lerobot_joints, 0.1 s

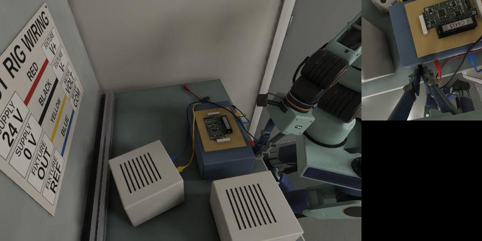R joints -54 -18 -3 138 -12 44 32, 262 224 911, 28 14 -95, 44 -90 -1, 11. Torso joints 196. Base. Camera 343 666 1447, 24 -66 -71, -95 -30 -4
{"j1.pos": -53.6, "j2.pos": -18.2, "j3.pos": -3.0, "j4.pos": 138.4, "j5.pos": -11.7, "j6.pos": 43.6, "j7.pos": 32.0, "grip.pos": 8, "t1.pos": 196.2, "forward.pos": 0.0, "left.pos": 0.0, "turn_left.pos": 0.0}

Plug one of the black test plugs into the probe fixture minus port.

{"j1.pos": -53.5, "j2.pos": -18.2, "j3.pos": -2.8, "j4.pos": 138.4, "j5.pos": -11.7, "j6.pos": 44.1, "j7.pos": 32.3, "grip.pos": 0, "t1.pos": 196.3, "forward.pos": -0.2, "left.pos": -0.1, "turn_left.pos": 0.0}
